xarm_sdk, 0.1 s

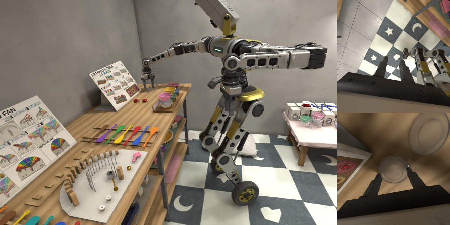R 486 -516 33, 0 0 -100, -88 -47 0, 68. L 265 419 166, 0 0 -100, -15 -99 0, 32. Base. Camera 675 1127 552, -18 -89 -43, -97 24 -9
right.set_servo_cartesian([486.3, -516.5, 32.6, -179.8, 0.0, -61.9])
right.set_gripper_position(527)
left.set_servo_cartesian([265.0, 419.4, 166.1, 179.9, 0.2, -8.6])
left.set_gripper_position(250)
base.move(0.0, 0.0, 0.0)

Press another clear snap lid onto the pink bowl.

right.set_servo_cartesian([486.5, -516.8, 23.3, -179.7, -0.1, -62.0])
left.set_servo_cartesian([264.9, 419.5, 166.1, 179.9, 0.1, -8.6])
